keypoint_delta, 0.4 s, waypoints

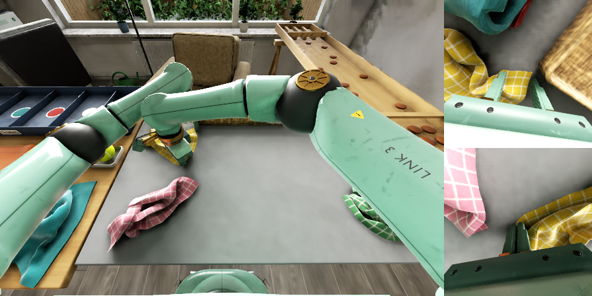R -137 421 276, 0 100 0, -66 0 75, 2. L -131 422 423, -3 100 -1, 93 3 35, 47. Base. Head 0 52. Camera 1205, 0 78 62, 100 0 0

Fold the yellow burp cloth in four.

R500503500498499504504499497 L497501499489499497509500504 B500500500 E500500
